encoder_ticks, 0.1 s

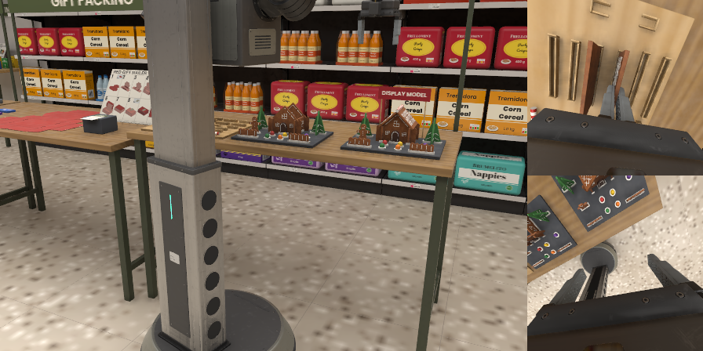R joints -30 141 33 125 -57 29 162, 422 -341 1245, 0 0 -100, 0 -100 0, 110. L joints 89 63 -123 88 -61 -6 41, 440 562 931, -3 14 -99, 96 26 0, 5. Torso joints 881. Base. Camera -988 -1056 1285, 73 62 -31, 65 -76 0
1712,3648,2427,3476,1401,2378,3892,110,3056,2762,648,3050,1355,1983,2516,5,881,0,0,2048

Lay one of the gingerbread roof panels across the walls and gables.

1713,3647,2427,3477,1401,2377,3892,110,3077,2772,654,3068,1331,1983,2520,0,881,0,0,2048
